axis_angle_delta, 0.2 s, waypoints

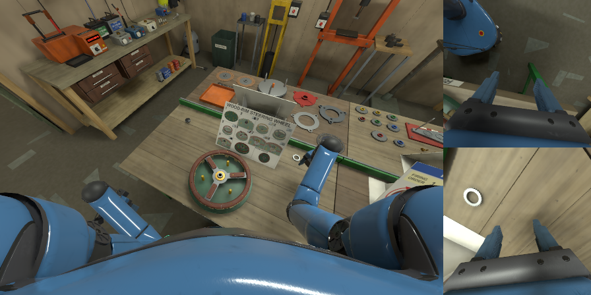R 447 -473 99, -1 0 -100, -94 -35 1, 62. L 269 439 104, 0 0 -100, 39 92 0, 71. Base. Camera 101 -1 848, 55 -1 -83, -2 -100 0

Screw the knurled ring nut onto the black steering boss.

right position: 4.7 -1.0 0.0; rotation: -0.13 -0.88 0.47 0.5
left position: 0.0 0.0 0.0
base: 0.0 0.0 0.0
